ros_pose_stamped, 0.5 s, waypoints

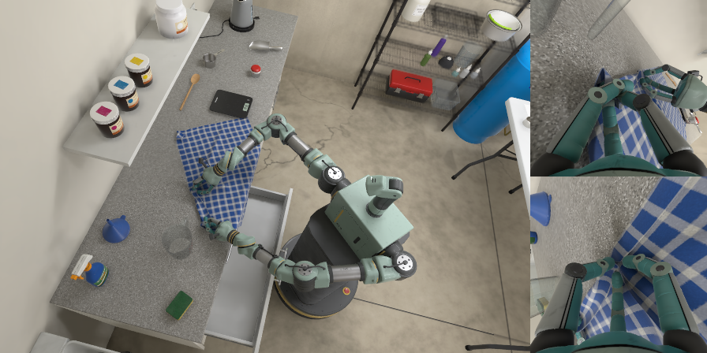R 525 -572 927, 69 -12 -72, -71 12 -70, 16, tips 0 -15 147, 15 6 146, -15 6 146. L 561 -396 941, 34 -89 -31, -5 -35 94, 17, tips 0 -10 140, 3 17 141, 21 -7 136. Camera 765 154 2348, -34 -38 -86, -84 53 10
right_pose: {position: {x: 0.5254, y: -0.5721, z: 0.9272}, orientation: {x: -0.597, y: 0.709, z: -0.289, w: 0.241}}
right_gripper: {position: 0.0164}
right_thumb: {thumb_x: 0.0000, thumb_y: -0.0152, thumb_z: 0.1467}
right_index: {index_x: 0.0155, index_y: 0.0064, index_z: 0.1462}
right_middle: {middle_x: -0.0153, middle_y: 0.0065, middle_z: 0.1458}
left_pose: {position: {x: 0.5613, y: -0.3961, z: 0.9411}, orientation: {x: 0.805, y: 0.079, z: 0.158, w: 0.566}}
left_gripper: {position: 0.0170}
left_thumb: {thumb_x: 0.0000, thumb_y: -0.0100, thumb_z: 0.1400}
left_index: {index_x: 0.0032, index_y: 0.0172, index_z: 0.1412}
left_middle: {middle_x: 0.0208, middle_y: -0.0069, middle_z: 0.1360}

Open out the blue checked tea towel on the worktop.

right_pose: {position: {x: 0.5231, y: -0.5717, z: 0.9228}, orientation: {x: -0.597, y: 0.709, z: -0.287, w: 0.240}}
right_gripper: {position: 0.0000}
right_thumb: {thumb_x: 0.0000, thumb_y: -0.0043, thumb_z: 0.1463}
right_index: {index_x: 0.0053, index_y: 0.0032, index_z: 0.1460}
right_middle: {middle_x: -0.0069, middle_y: 0.0039, middle_z: 0.1465}
left_pose: {position: {x: 0.5615, y: -0.3965, z: 0.9408}, orientation: {x: 0.805, y: 0.079, z: 0.158, w: 0.566}}
left_gripper: {position: 0.0457}
left_thumb: {thumb_x: 0.0000, thumb_y: -0.0228, thumb_z: 0.1279}
left_index: {index_x: -0.0309, index_y: 0.0173, index_z: 0.1148}
left_middle: {middle_x: 0.0295, middle_y: 0.0171, middle_z: 0.1182}
